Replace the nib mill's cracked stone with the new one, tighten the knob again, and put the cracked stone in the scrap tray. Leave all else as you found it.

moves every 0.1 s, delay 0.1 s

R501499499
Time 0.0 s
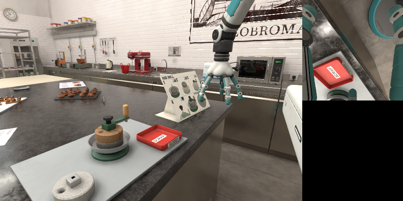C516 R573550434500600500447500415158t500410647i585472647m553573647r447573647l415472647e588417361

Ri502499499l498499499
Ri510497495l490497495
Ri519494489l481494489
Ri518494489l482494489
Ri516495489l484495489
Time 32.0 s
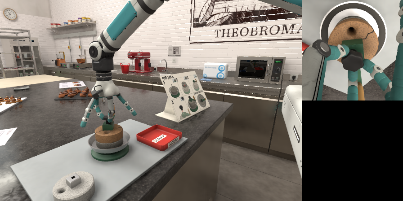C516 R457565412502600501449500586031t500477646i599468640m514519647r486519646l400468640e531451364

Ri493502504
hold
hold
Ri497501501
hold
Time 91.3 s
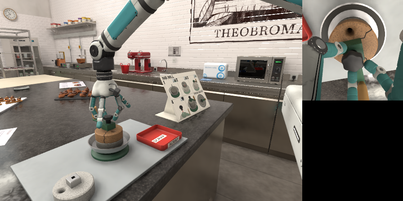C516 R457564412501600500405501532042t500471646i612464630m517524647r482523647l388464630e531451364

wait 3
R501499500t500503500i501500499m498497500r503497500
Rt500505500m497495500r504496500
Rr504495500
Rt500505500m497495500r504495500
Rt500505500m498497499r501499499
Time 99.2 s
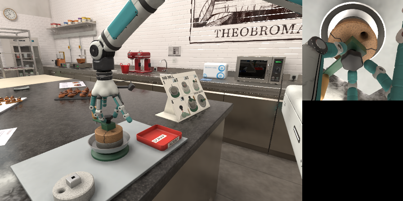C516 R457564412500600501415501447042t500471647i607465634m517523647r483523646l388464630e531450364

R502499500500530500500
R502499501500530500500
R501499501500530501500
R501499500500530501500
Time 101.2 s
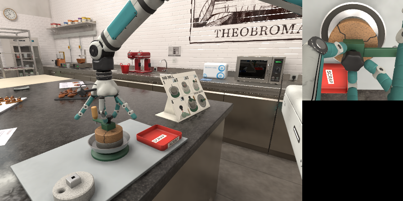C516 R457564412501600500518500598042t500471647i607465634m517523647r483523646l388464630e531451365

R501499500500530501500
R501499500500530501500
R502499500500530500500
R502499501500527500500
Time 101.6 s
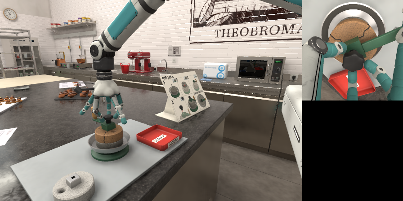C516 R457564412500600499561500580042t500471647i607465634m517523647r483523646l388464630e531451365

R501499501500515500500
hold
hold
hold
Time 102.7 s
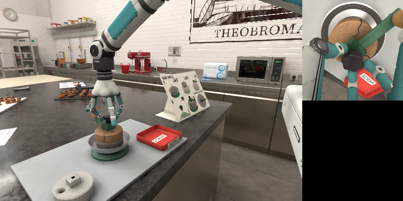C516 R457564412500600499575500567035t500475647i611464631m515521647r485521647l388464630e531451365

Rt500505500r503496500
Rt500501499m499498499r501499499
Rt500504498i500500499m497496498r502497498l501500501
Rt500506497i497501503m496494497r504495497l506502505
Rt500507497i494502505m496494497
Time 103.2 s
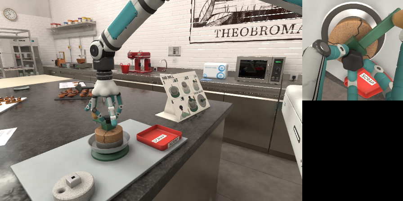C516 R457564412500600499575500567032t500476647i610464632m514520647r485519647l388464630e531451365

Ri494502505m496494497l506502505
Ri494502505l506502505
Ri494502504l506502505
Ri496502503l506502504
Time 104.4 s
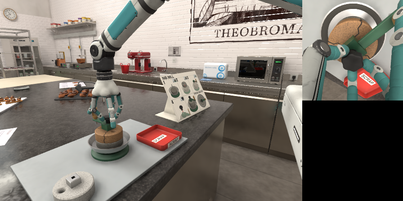C516 R457564412501600499571500571031t500477646i598469642m514519647r485519647l409470644e531451365

R501499499500463501500
R502498500500462500500
R501498500500462500500
R501499500500462500500
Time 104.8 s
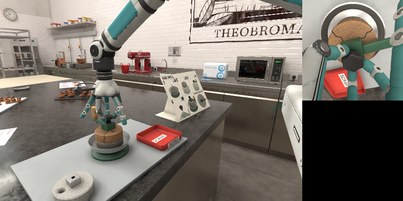C516 R457564412500600500522500598031t500477646i598469642m514520647r485519647l411471645e531451365

R501499500500462500500
R501499499500462500500
R501499499500462500500
R502498500500462500500
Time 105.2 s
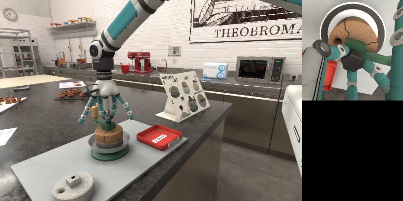C516 R457564412501600500464500593031t500477646i598469642m513520647r485519647l411471645e531451364

R502498500500462500500
R502499500500462500500
R501499500500462500500
R501498500500462500500
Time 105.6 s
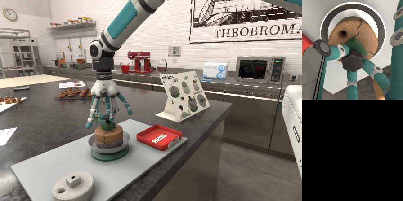C516 R457564412501600501418500558031t500477646i598469642m513520647r485519647l411471645e531451364

R502498500500466500500
R501499500500480500500
Rm498493497r506496497
hold
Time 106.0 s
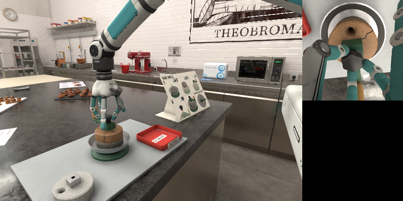C516 R457564412501600501402500522031t500477647i598469642m513519647r485519647l411471645e531451364

R502499500500500500500
R501499500
hold
R501498500
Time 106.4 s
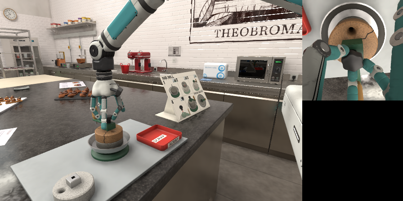C516 R457564412501600501402501522031t500477647i598469642m514519647r486519646l411471645e531451364

hold
R502497500
Rm496495497r504496498
R501499500
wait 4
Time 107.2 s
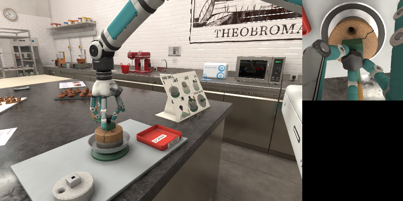C516 R457564412501600501402501522032t500476647i597469642m514519647r486519647l411471645e531451364

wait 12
Rt500504499i501499499m498497499r502498499
Rt500501500i501500500m500499500r500499500
Rt500499500m500501500r500501500
Ri501500499m500501500r500501500
Rt500499499m501501499r500501499
Rm501501500r499501500
Rt500496500i501499499m503503500r498503500l498500499
R502499500
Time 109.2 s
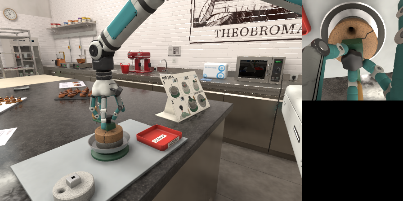C516 R456564412501600501402501522035t500474647i597469641m515520647r485520646l411471645e531451364

Ri505498497l492498496
Ri509497494l488496493
Ri511497492m500501500l487495492
Ri506498495l488496492
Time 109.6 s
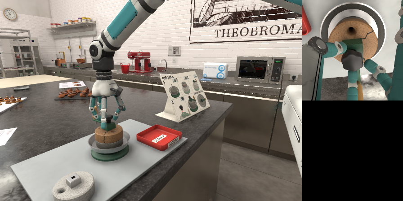C516 R457564412501600501402501522042t500471647i604466637m518523647r483523647l401468640e531451364

Ri504499496r500501500l490497493
Ri505498496l492497493
hold
hold
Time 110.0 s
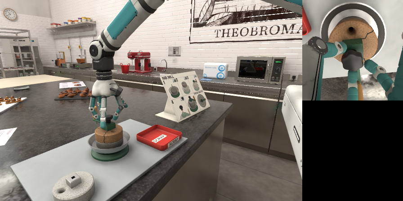C516 R457564412501600501402501522042t500471647i610464631m517523647r483523647l389464631e531451364

Rt500511500i491503507m496495501r504494501l495499495
Ri486504510l502501502
Ri486504510m495494500r504494500l506502505
Rt500509498i486505509m496494499r505493499l514504510
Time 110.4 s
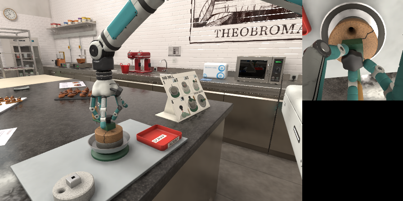C516 R457564412501600501402501522033t500477648i602467637m515520648r486520648l392465633e531451364

Rt500513495i485505508m493491497r506491497l514505510
Rt500516493i485505507m493490496r506490496l514505509
R501500500t500519490i485505506m492489494r508488494l515505508
Rt500522487i484505505m491488493r508487493l515505507
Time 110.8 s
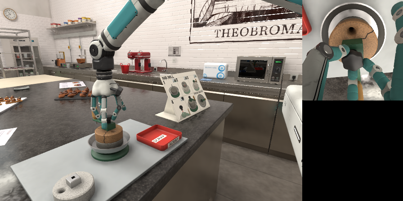C516 R457564412501600501402501522030t500478649i585472647m514519649r486519649l407470644e531451364

Rt500524484i484505504l516505506
Rt500525483i484505503l516505505
Rt500527482i484505502m492487493l516505504
hold
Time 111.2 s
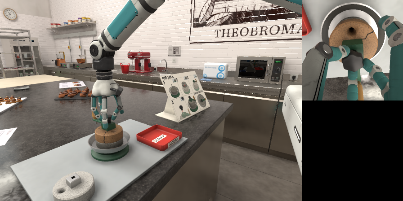C516 R457564412501600501402501522030t500479647i566478652m514520649r486520649l427476652e531451364

Rt500494500i504499497m503502499r498502499l495498497
Rt500490499i484505500m505505499r496505499l504501500
Rt500488499i484505500m505504499r495505499l516505502
Rt500492500i484505500m502502498r498503498l516505502
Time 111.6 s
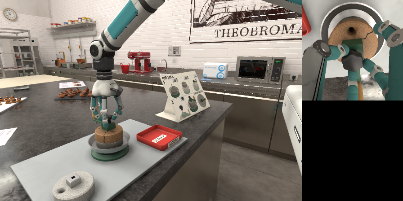C516 R457564412501600501402500522039t500473646i555482652m516522648r484522648l432478652e531451364

Rt500502501i484505498m498498499r502498499l516505501
Rt500507500i485505497m497497499r503496499l516505500
Rt500507500i485505497m497497500l516505499
Ri487505497r502498500l516505498
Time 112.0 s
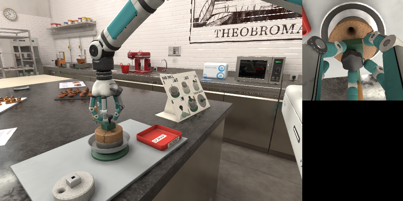C516 R457564412501600501402501522037t500473647i535488650m516521646r484521647l453485654e531451364

Ri490503497l513504498
Rt500501500i494502498l510503497
Rl507503497
Rr501499500l505502497
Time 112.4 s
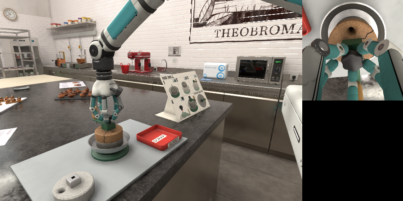C516 R457564412501600501402501522034t500475647i524492647m515520647r485520647l469490651e531451364

Rr501498500l505502497
Rt500501499l505501497
Rt500502499r501497499
hold
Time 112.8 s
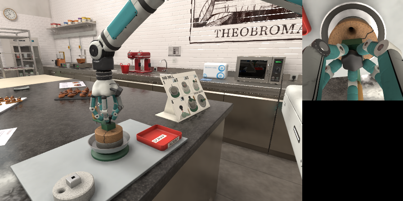C516 R457564412501600501402501522033t500476647i524492647m515520647r485520646l476492647e531451364

Rt500502500r501498498l501501499
hold
Rt500505500i497501500m498498500r503496498l503501500
Rt500506499m498497500r504495498l505502499
Rt500507499m496495500r505493499l507502499
Rt500507498i496501499m496494499r505493499l508503498
Rt500508496i495501499m495493497l509503497
Rt500508495i493502498m494492496r506492497l510503495
hold
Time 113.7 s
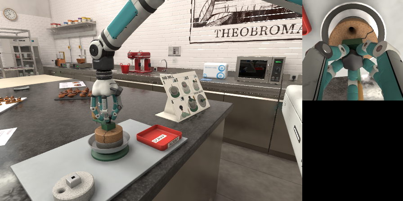C516 R457564412501600501402500522031t500477647i522493648m514519648r487519648l478493648e531451364

hold
Rt500501499i498501498m499499498r500499498l501501498
Rt500502499i497501497m499500498r499501499
Rt500503498r498502499l501501497
Rt500505498i496502497m498498497r500500498l504502497
Rt500505497i495502497m497496497r502497497l506502497
R501499500500498500500t500506497i494502498m497494497r504495497l508503498
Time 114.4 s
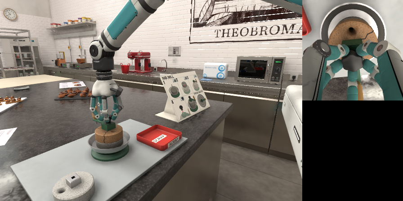C516 R457564412501600501402501522033t500477647i522493646m514520646r485521647l477493646e531451364

R501498500500483500500
R501498500500465500500
R500498500500456500500t500500501i499499501m499497501r503497501l502500500
R500498500500454500500t500501501i498499501m498495500r504495500l503500500
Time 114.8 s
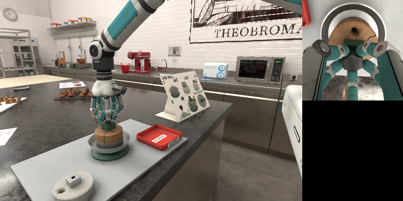C516 R457564412501600501401501486032t500477646i522493646m514520646r485520646l478493647e531451364

R501499500499455500500t500502501i497499501m497494500r504495500l504500499
R501500500499455500500t500504500i495501499m496493499r505494499l506502498
R502500500500454500500t500506498i493502498m495493498r506494498l507504497
R502500500500454500500t500508496i492504496m494493496r506494496l508505496
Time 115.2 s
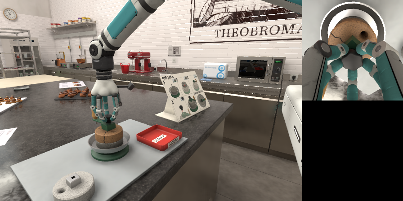C516 R456564412500600501433501426031t500476649i523492648m514518649r487518648l478492648e531450364

R502501500500455500500
R502501500500455500500
R501500500500455499500t500502498i498501498m499501498r500500498l501501499
R501500500500455499500t500503497i499501497m500503499r499501498l502501498
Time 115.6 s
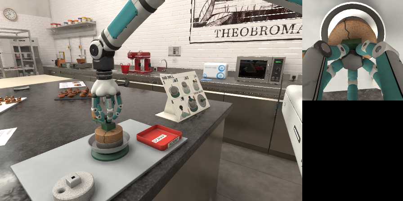C516 R457564412500600501497501400031t500477648i522493648m514519648r487519648l478493647e531451364

R502500500500454500500t500504496m501503498l503502497
R502499499500456500500t500505496i496502497m499500498r500498498l504502497
R502499499500472500500t500506497i494501498m498497497r502496498l505502498
Rt500506498i493501499m498497499r504494498l506503499
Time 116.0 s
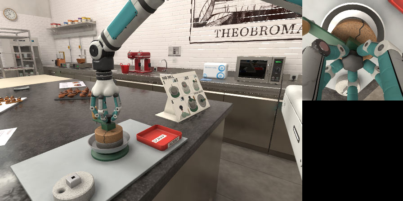C516 R456564412501600501558500419033t500477645i523494646m514521646r485520646l478493646e531451364

hold
R502498499500500500500
Rt500501502i498500500m498496501r502498501l501500500
Ri497499499m497493500r503497500l502500499
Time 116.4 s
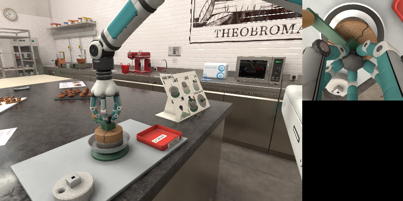C516 R456564412500600501561501421032t500477646i523493647m514520646r486519647l478493647e531450364

Rt500502501i495500498m498493500r504495499
R501499500t500504499i493500497m497492498r505494498l504502498
R501499500t500506497i492502496m496492497r506494497l505504497
Rt500508495i491503495m495493495r506495495l507505496
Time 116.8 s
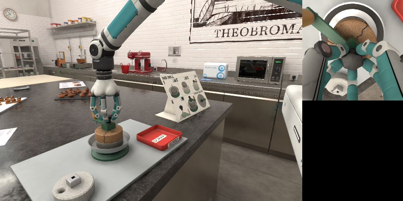C516 R457564412501600501561500421031t500476649i523492648m514518648r486518648l477492647e532450364

R501498500
hold
R502499500t500502499i498502499m498500498r500499499l502500500
Rt500503499i497503499m497499497r500498499
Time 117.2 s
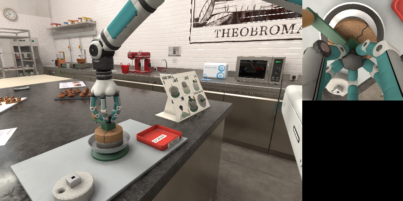C516 R457564412501600501561500421031t500477647i522492647m514519647r487519647l478493647e532450364

Ri496504499m496499497r500496499l503500500
Rt500505498i495504499m495497497r501495499l505501499
Rt500507497i493504498m495495498r503494498l506501498
Rt500508497i492504497m496494499r504493498l507502497
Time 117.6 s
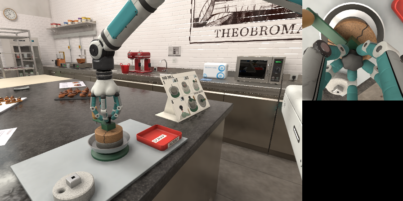C516 R457564412500600501561501421031t500477647i522493648m513520646r485519647l478492648e532450364

Rt500491500i507498500m504505500r497504500l495499500
Rt500489499i506498499r496506500l492498500
R501499500t500491497i507498499m504506499r496506499
Rt500494500i506498500m504505500
Rt500500501i502499500m502502501r499502500l499500500
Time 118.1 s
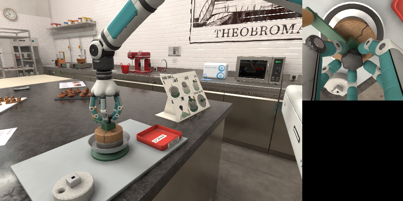C516 R457564412501600501561500421046t500467645i528491647m516525646r482524647l471491648e531450364

Rt500502502m501500501
Rt500504500r501500500l501500499
hold
Rm500499500
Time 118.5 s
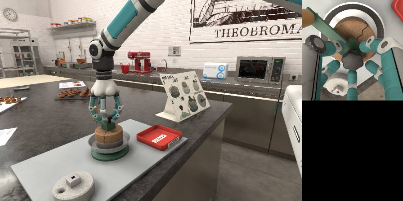C516 R457564412501600501561500421046t500469647i530491647m518526647r482525647l471491647e531450364

hold
hold
R502499500499519501500
R502499500499539501500
R502499501499545500500
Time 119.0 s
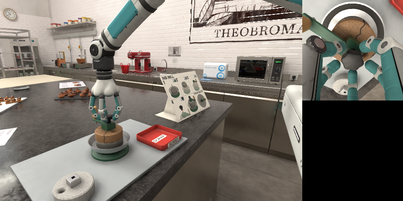C516 R457564412500600500535500406045t500469646i530491647m518525647r482525647l471491647e532450364

R501499500500545500500
R501499500500545500500
R501499500500545500500
R502499500500546500500
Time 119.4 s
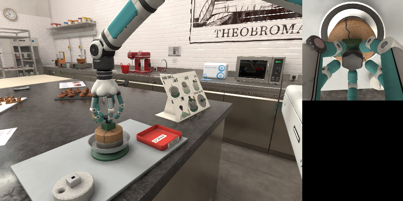C516 R457564412500600500467500405045t500469646i530491647m518525647r482525647l471491647e532450364

R502500500500546500500
R501499500500545500500
R501499500500545500500
R501499500500545500500
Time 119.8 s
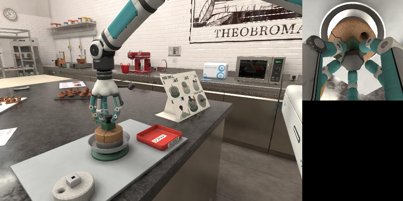C516 R457564412500600500414500449045t500469646i530491647m518525647r482525647l471491647e532451364

R502499500500545500500
R502499500500545500500
R501499501500545500500
R501499501500545500500
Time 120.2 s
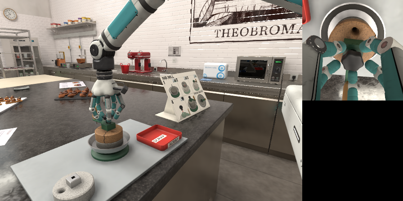C516 R457564412500600500401500516045t500469646i530491647m518525647r482525647l471491647e531451364

R502499500500545500500
R502499500500546501500
R502499500500546501500
R501499500500545500500
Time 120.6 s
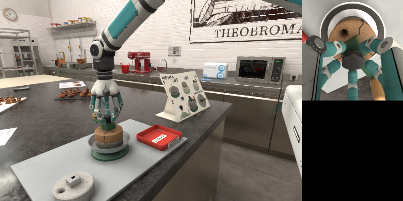C516 R457564412500600500435500576045t500469646i530491647m518525647r482525647l471491647e532450364

R501499500500545500500
R501499500500545500500
R502499500500545500500
R502499500500545500500
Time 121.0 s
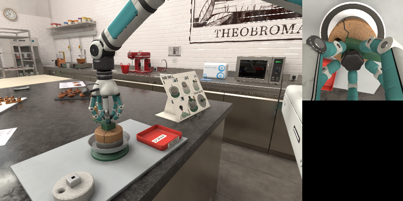C516 R457564412500600500499500600045t500469646i530491647m518525647r482525647l471491647e532451364

R501499500500545500500
R501499500500545500500
R501499500500545500500
R502499500500545500500
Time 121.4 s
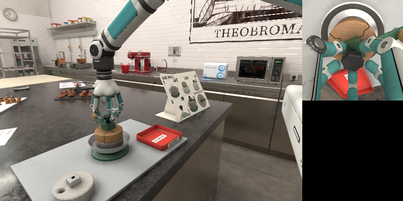C516 R456564412500600500563500578045t500469646i530491647m518525647r482525647l471491647e531451365

R502499500500546500500
R502499500500546501500
R501499501500542501500
R501499501500525500500
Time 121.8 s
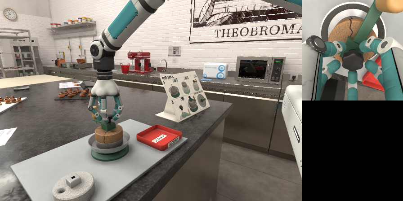C516 R457564412500600500598500520045t500469646i530491647m518525647r482525647l471491647e532450365

R501499500500508500500
hold
R502499500500500500500
hold
Rt500510500i493502501m496494501r504494501l507502501
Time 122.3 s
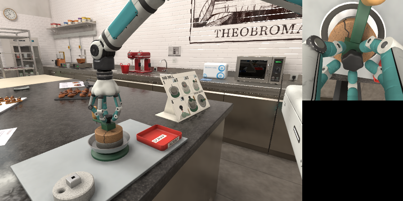C516 R457564412500600499599500513045t500469646i530491647m518525647r482525647l471491647e532451365

hold
Rt500508500i492502500m495494500r505493500l507503500
Rt500506500i494502499m496495499l505502499
Rt500508499m496494498r505493497l507503498
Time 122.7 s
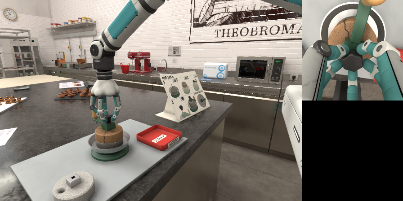C516 R456564412500600500599500513032t500477648i523493648m514520648r486520648l477493648e532451365

Rt500510497i493502497m494492496r507490495l511504496
Rt500512495i490503496m492490495r508488493l512504495
Rt500513493i487504494m492489494l514504494
Rt500514491i486504493m491488493r508487493l514504493
Rt500515490i486504493
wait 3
R502499500500481500500
R502499500500461500500
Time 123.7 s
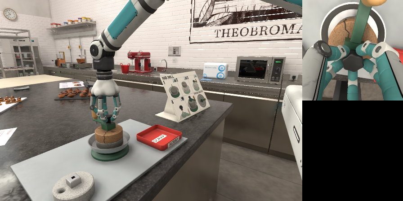C516 R456564412500600499599500517030t500478647i522493647m514519648r486519648l478493648e531451365

R502499500500455500500
R502499501500454501500
R502499501500454501500
R502499501500454501500
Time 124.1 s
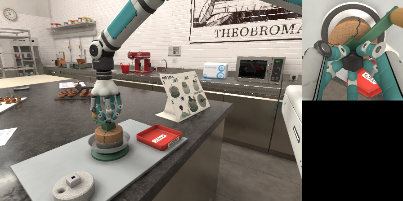C516 R456564412500600500565500576030t500478646i522494647m513520648r485519648l478493648e532451364

R502499501500454500500
R502499501500455500500
R502499501500455501500
R501499501500454501500
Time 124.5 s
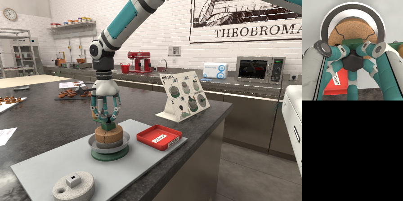C516 R457564412500600500502500600030t500478646i522494647m513520648r485519648l478493648e532450364

R501499501500454500500
R501499501500454500500
R501499501500454500500
R501499501499454500500
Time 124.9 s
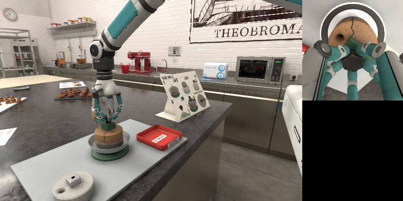C516 R457564412500600500437500578030t500478646i522494647m513520648r486519648l478493648e532450364

R501499501499454500500
R501499501500455501500
R501499501500455501500
R500499501500454500500
